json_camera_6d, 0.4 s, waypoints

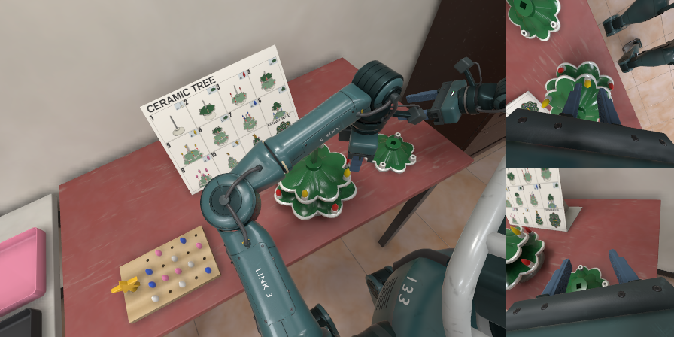R 419 -166 729, -61 -5 79, 56 -73 39, 65. L 232 -19 607, 15 55 82, -27 82 -50, 28. Base. Camera 1518, -15 -55 -82
{"right": {"position": [0.419, -0.166, 0.729], "rotation": [-0.553, -0.685, -0.475, 0.564, -0.727, 0.392], "gripper": 0.065}, "left": {"position": [0.232, -0.019, 0.607], "rotation": [0.950, 0.145, -0.275, -0.271, 0.821, -0.503], "gripper": 0.028}, "base": [0.000, 0.000, 0.000]}

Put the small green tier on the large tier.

{"right": {"position": [0.420, -0.166, 0.729], "rotation": [-0.552, -0.685, -0.475, 0.564, -0.727, 0.392], "gripper": 0.065}, "left": {"position": [0.231, 0.015, 0.575], "rotation": [0.988, -0.065, -0.140, -0.024, 0.832, -0.555], "gripper": 0.028}, "base": [0.000, 0.000, 0.000]}
